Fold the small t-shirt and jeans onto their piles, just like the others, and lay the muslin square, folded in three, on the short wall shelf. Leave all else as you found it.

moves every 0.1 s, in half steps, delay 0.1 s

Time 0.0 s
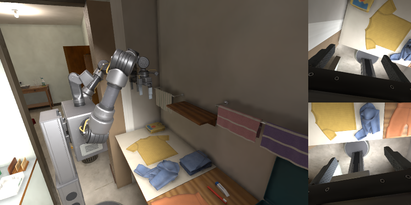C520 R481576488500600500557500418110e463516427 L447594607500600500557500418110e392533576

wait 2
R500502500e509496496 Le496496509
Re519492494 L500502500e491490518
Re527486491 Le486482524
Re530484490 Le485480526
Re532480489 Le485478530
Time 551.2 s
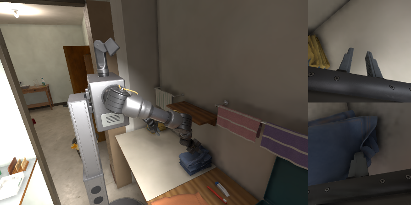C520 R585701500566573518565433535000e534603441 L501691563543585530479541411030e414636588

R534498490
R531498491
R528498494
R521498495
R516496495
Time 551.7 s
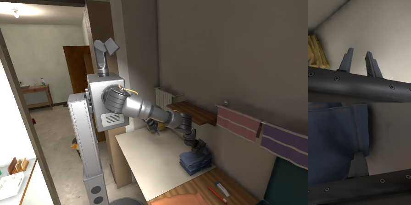C520 R593700498566573518565433535000e534603442 L501691563543585530479541411030e414636588

R507490495501500498500
R501482494502498496500
R492470494503496495500
R488462492505496494500e524466470
R484458492505496494500
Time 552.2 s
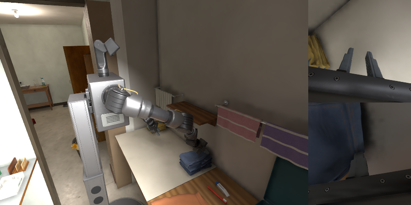C520 R593696497567571520563431535000e538599437 L501691563543585530479541411030e414636588

R481464493504496496500
R474470494503496499500
R467478495504496502500
R455480500506496505500
R449484504506496505500
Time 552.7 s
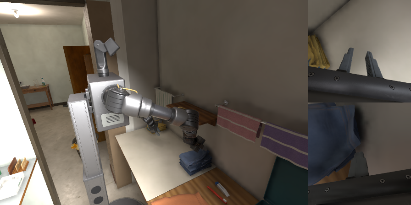C520 R587688495568569525561428534000e542592429 L501691563543585530479541411030e414636588

R445486508505496507500
R446488509505496507500
R453490508505498507500e504490491
R465494507504498504500
R480496504
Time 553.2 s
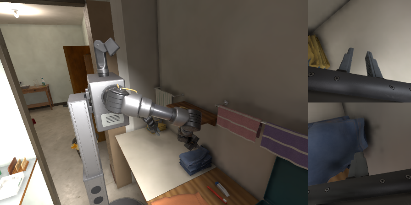C520 R575685497563572530564430532000e543590426 L501691563543585530479541411030e414636588

hold
hold
hold
R501510507499500502500
R502522514
R502534523498500504500
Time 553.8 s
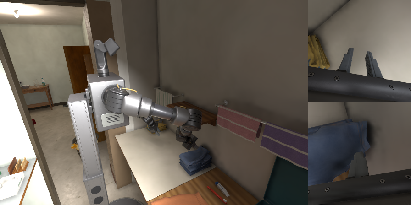C520 R573686498562572531564431532000e542592427 L501691563543585530479541411030e414636588

R502540528
R502542528498500504500
R504538527
R509532522499500502500
R512524521
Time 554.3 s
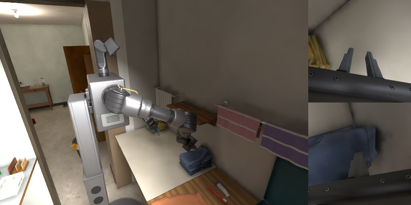C520 R574695504560574530566433533000e538599436 L501691563543585530479541411030e414636588

R516514517
R521506513
R523504512
R525504512
R525504512e493500523
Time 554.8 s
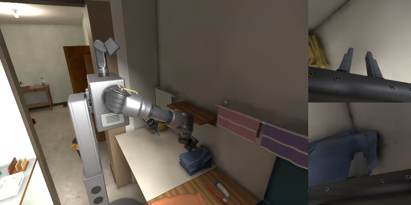C520 R579698508560574530566433533000e535601440 L501691563543585530479541411030e414636588

R524502510
R523502512
R522504509
R520506510
R521504508
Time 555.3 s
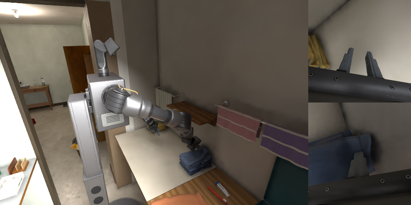C520 R585699511560574530566433533000e533602445 L501691563543585530480541411030e414636588

R520504510
R518502509
R513502504
R508500502
R503494499501500498500
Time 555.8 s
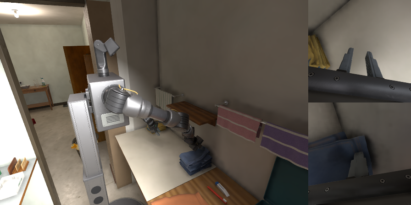C520 R589700513560574530566433533000e531604448 L501691563543585530479541411030e414636588

R495486497502500496500
R489474495504500493500
R484464492504500491500
R481460488504500491500
R478462487504500493500
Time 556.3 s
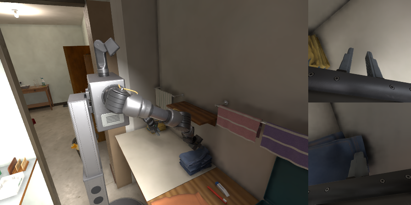C520 R587695512564570532563429532000e536600442 L501691563543585530479541411030e414636588

R473468482e521470470
R469472478
R464474469499500502500
R458478463498500504500
R457480461497500505500
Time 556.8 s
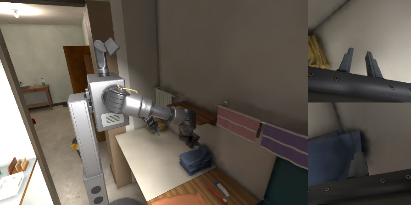C520 R579687506565569532562428531000e541593433 L501691563543585530479541411030e414636588

R457482461497500505500
R463486466
R473490473498500504500e507486477
R485494486
hold
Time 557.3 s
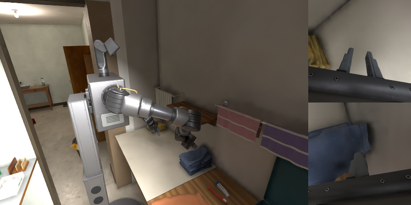C520 R570683497562572531564430532000e543590425 L501691563543585530479541411030e414636588

hold
hold
R513508506501500498500
R525514512
R538522523502500496500
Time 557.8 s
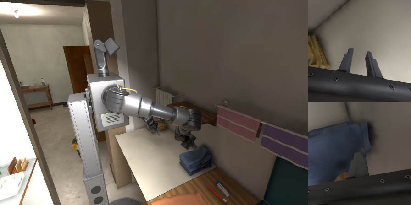C520 R572685498563571531564430532000e542591427 L501691563543585530480541411030e414636588

R544526529502500496500
R544530529502500496500
R542528523
R539524520
R532522516
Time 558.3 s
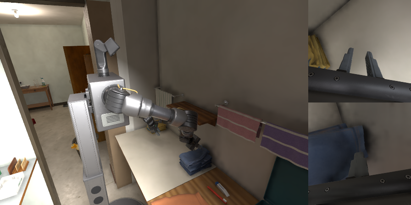C520 R583691505564570532562428531000e539597435 L501691563543585530479541411030e414636588

R530518512
R525516512e488512528
R522518509
R520520510
R517524506
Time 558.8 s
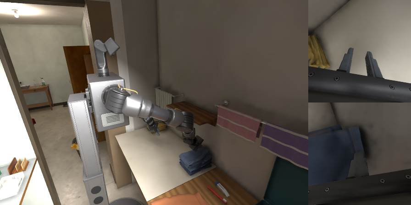C520 R589696508564570532562428531000e536601441 L501691563543585530479541411030e414636588

R513524506499500502500
R510526503498500504500
R510522503497500505500
R508518502497500505500
R505514503497500505500
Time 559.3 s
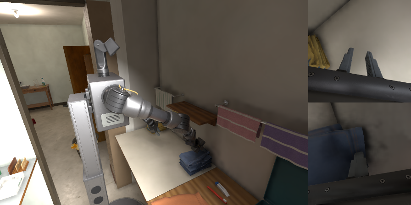C520 R592702509562572531565431532000e531606446 L501691563543585530479541411030e414636588

hold
hold
hold
hold
R500502500
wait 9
R500500500
hold
R500500500
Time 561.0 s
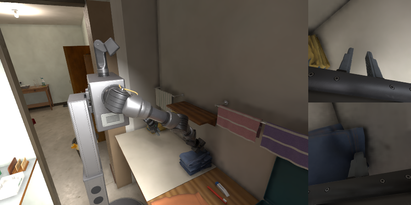C520 R592703509561573530565432533000e530606447 L501691563543585530479541411030e414636588

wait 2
R500500500
R498496499501500498500
R498490499502500496500
R495478497503500495500
R493470496504500493500
R492462494504500493500
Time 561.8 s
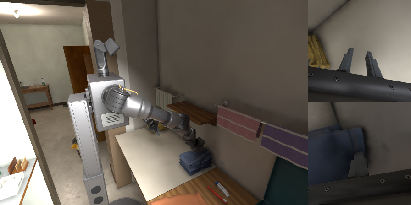C520 R591699509563571532563429532000e533603443 L501691563543585530479541411030e414636588

R490462493504500493500e524470474
R487460494504500493500e523468476
R481468493
R477470488
R469474482499500502500
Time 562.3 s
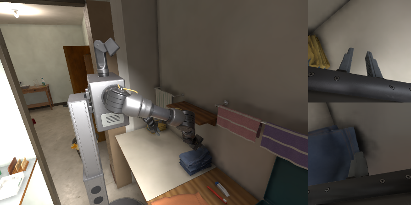C520 R587690507566567533560426530000e539597437 L501691563543585530479541411030e414636588

R457476474498500504500
R446478469497500505500
R443478467497500505500e514476462
R444480470497500505500
R453484474497500505500
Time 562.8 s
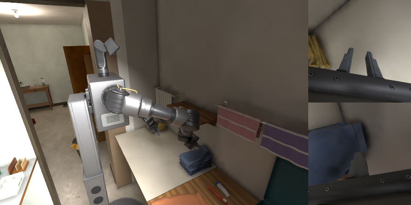C520 R575685499564570532563429531000e542591428 L501690563543585530479541411030e414636588

R465488480497500505500
R481494488
hold
hold
hold
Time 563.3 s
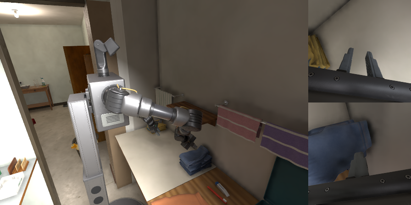C520 R570683497562572531564431532000e543590424 L501691563543585530479541411030e414636588

hold
Re496510489
Re488534465
R498500499e478556449
Re471566445
Re465566449
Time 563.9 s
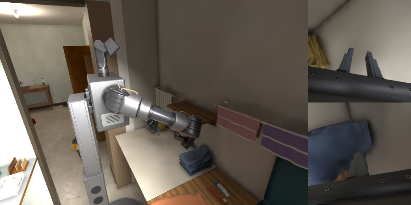C520 R570683497562572531565431532000e539599417 L501691563543585530479541411030e414636588

Re461566456
Re457566461
Re453566468
Re451564473
Re448562479
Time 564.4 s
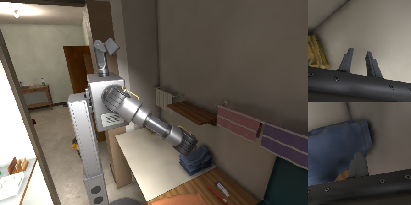C520 R570683497562572531565431533000e529616408 L501691563543585530479541411030e414636588

Re445560484
Re442560491
Re439558496
Re436556502
R502498501e436554508
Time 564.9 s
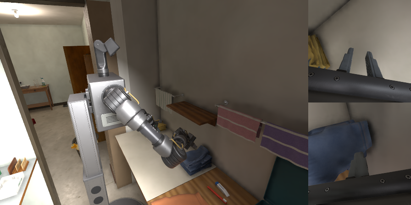C520 R570683497562572531565431532000e514630406 L501691563543585530479541411030e414636588

Re434552516
R500500500e448538514
Re474518507
hold
hold
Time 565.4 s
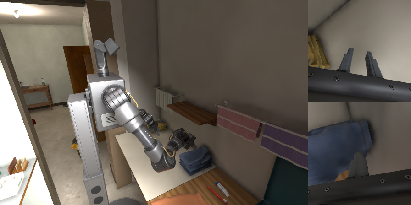C520 R570683497562572531565431532000e504638409 L501691563543585530480541411030e414636588

hold
R496498498501500498500 L504498493495498497500
R492496498502500496500 L509496487489494495504
R487496500503500495500 L513494478485490490500
R486494502505500494500 L515494474481490488500
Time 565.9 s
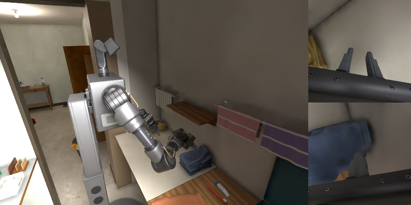C520 R569683497563571532563429532000e505638407 L503690561544586526484536408034e414638586

R485492499506500492500 L520492470478488487500
R483490498506500492500 L522488469475486488500
R479490498504500491500 L525486463474486485500
R477488497504500491500 L524486461472486484500
R474488498507500490500 L526486462470484483500
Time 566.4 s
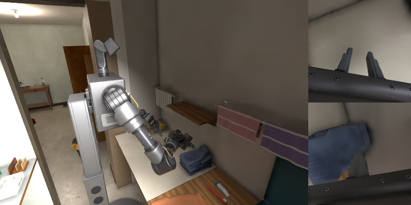C520 R564680496568565535558424528000e505637404 L508687553552584514498518402034e412641581

R475488501507500490500 L526486462469482482504
R475488501508500488500 L527486464470482480500
R476486499506500487500 L525486468470484480500
R476486499507500490500 L522484473470484480500e487506489
R478486500507500490500 L520484479470484480500
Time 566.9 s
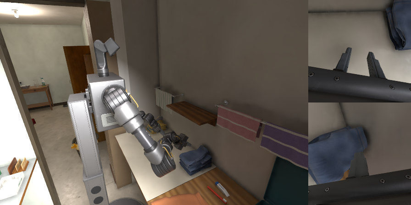C520 R558677496573556539551417523000e503637402 L515684544564577501513491401038e410643577

R479486501507500490500 L519480485471482481500
R479486501505500489500 L516482490473484482500
R481484502505500489500 L513478496475484483500
R481484502505500489514 L511480501477486484500
R482484504505498489506 L512478504477486484500
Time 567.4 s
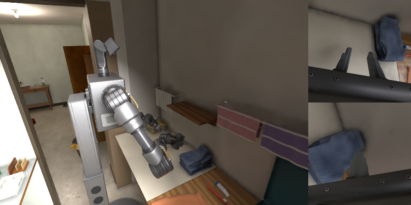C520 R553673496577547542544412519000e500639403 L518679542575566494523466409038e405645573

R481482506505498489507e496504504 L514476507477486484504
R481480506505496489500e496504504 L515474505475484483500
R481478506504496488507e492504503 L517472506475484483500
R481478506504496488500e487506503 L514472507477484484500
R479476505504496488503 L513470509477486484500
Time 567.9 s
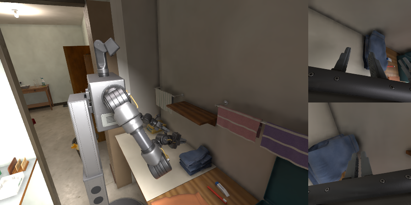C520 R548669498580539546535408517008e498640403 L522673544584554492528445421042e402647570

R479476505504496488500 L513470509477484484500
R482476504504496488503 L515470510477484484500
R484474505505496489500 L514470507479484483500
R484474505505496489503 L513468509479486483500
R484476505505496489500 L510470507479486483500
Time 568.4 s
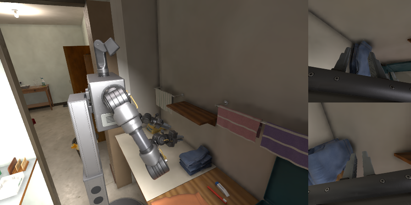C520 R544662499581529550526404515017e496642403 L526666546591541495529428437042e400648565

R483476507504496488503 L507470508479484483505
R485476508505496489500 L504472504481484484500
R487476509505496489503 L503472504482484482500
R490478511507498490500 L501472507482484482500
R489476513507498490503 L498470513481484479500
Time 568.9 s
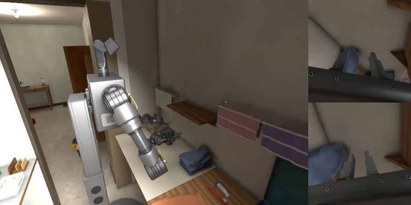C520 R540657501582520553516402511023e494643404 L527659547596527501524415454047e397651557

R489474513507498490500 L493470519481484479500e484506479
R489472513506496487503 L489472526481482479500
R489472517508496488500e486508506 L486470533482482478500
R489472517508496488503e480508508 L484470537482482478500
R487474516507498490500 L483470538483482476500
